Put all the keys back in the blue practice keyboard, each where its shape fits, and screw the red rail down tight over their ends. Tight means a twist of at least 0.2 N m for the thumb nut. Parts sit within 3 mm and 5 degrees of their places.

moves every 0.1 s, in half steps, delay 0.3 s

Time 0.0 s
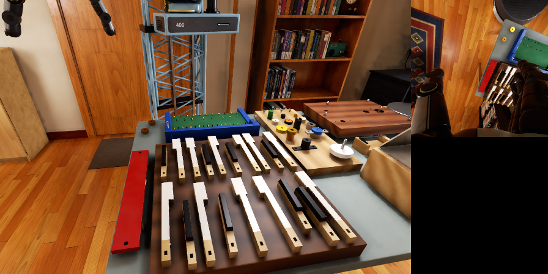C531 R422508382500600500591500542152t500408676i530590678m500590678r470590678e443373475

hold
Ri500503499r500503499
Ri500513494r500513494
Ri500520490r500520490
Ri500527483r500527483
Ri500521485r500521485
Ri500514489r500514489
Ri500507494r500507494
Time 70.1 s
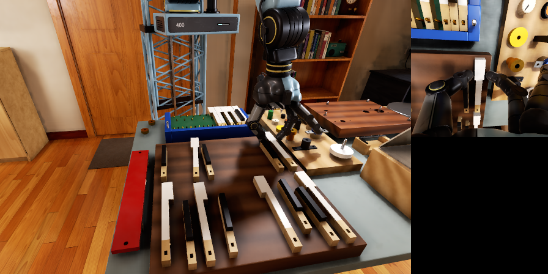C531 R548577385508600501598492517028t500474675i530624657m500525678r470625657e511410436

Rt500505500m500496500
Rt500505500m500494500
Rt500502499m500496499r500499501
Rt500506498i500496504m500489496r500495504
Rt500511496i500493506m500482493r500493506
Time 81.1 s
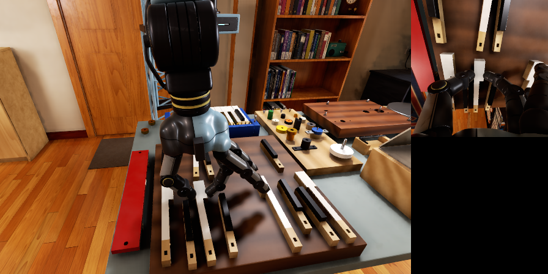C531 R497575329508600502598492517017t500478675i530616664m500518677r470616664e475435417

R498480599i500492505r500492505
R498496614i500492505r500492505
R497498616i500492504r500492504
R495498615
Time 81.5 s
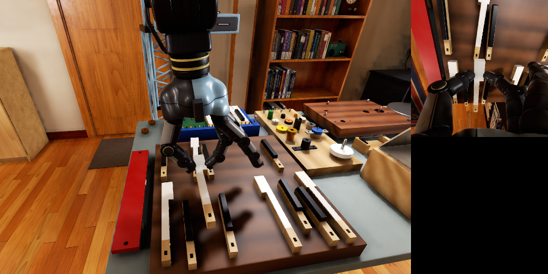C531 R497565340508600501598492517017t500478675i530606670m500518677r470606670e474422423

R495498615504500500500
R497498616i500497501r500497501
R498498614e508452537
R498498614
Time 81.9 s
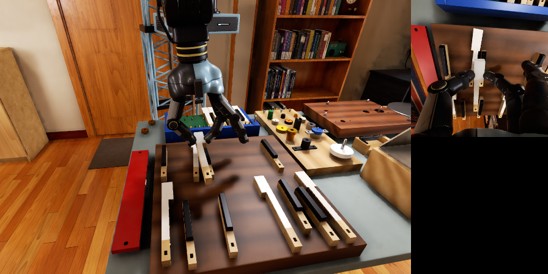C531 R496565365508600501598492517017t500478675i530597675m500518677r470597675e473407432

R498500614
R497500616
R497498616
R498498614
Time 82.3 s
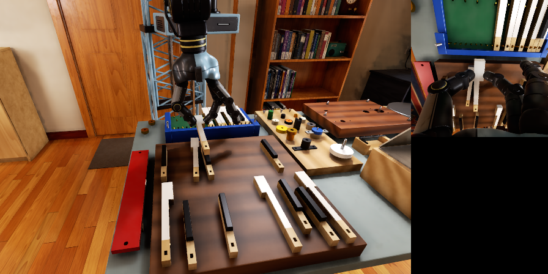C531 R496565389508600502598492517017t500478675i530595676m500518677r470595676e473396440

R497500613
R497500608503500502500
R497504601
R499514570
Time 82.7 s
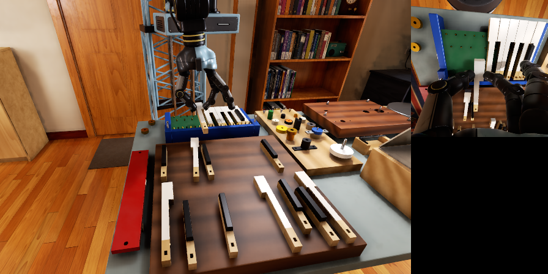C531 R495565413508600502598492517017t500478675i530595676m500518677r470595676e474388448

R500524535
R500520512
R501510503503500499500
R500502500
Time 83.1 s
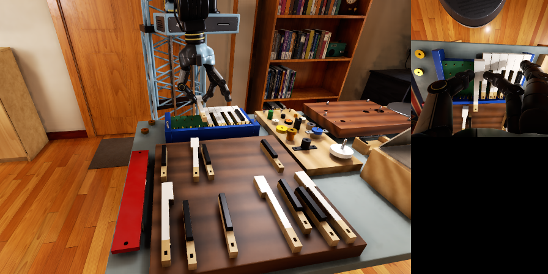C531 R495567432507600503598492517017t500478675i530595676m500518677r470595676e477385450

hold
hold
hold
hold
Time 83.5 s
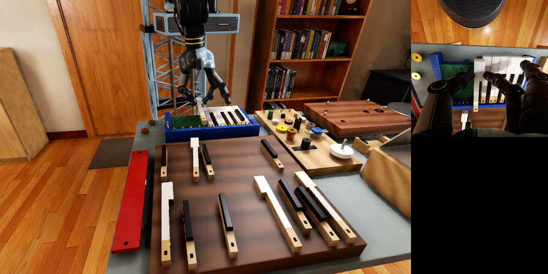C531 R495569432507600504598492517017t500478675i530595676m500518677r470595676e477387449

hold
R499502502499500502500
R499506502498498503500
R499510502498498503500
R500512500
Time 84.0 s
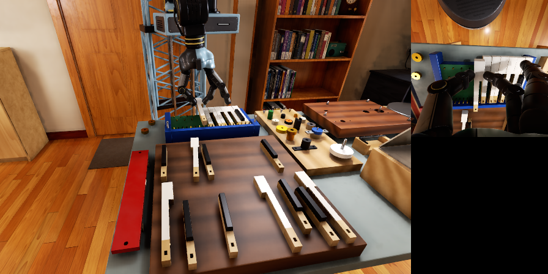C531 R495569432507600504598492517017t500478675i530595676m500518677r470595676e477387449

R500516500
R500518500
R500518500
R500516500
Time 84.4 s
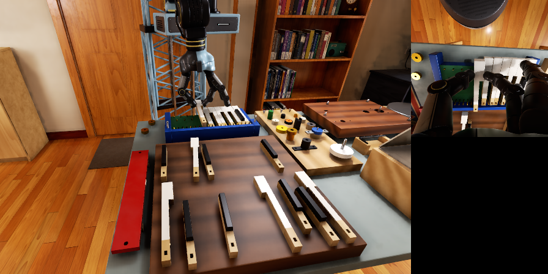C531 R494571432506600503598494517017t500478675i530595676m500518677r470595676e480388448

R503512499500502500500
hold
R503500499500502500500
hold
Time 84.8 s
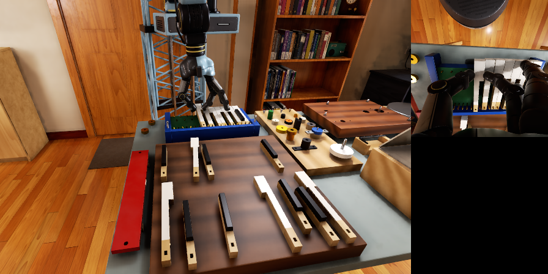C531 R494575432506600503598494517017t500478675i530595676m500518677r470595676e481391444

hold
hold
Rt500507498m500491497
Rt500499500m500499500
Rm500501500
